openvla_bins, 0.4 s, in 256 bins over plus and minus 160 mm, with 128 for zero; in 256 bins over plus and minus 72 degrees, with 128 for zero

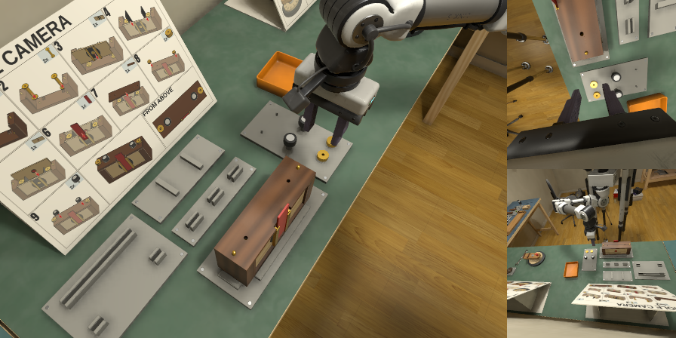R 114 -64 645, -1 53 85, -82 -48 29, 40. Camera 636, 1 -53 -85

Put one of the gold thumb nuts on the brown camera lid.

140 130 167 128 128 128 93
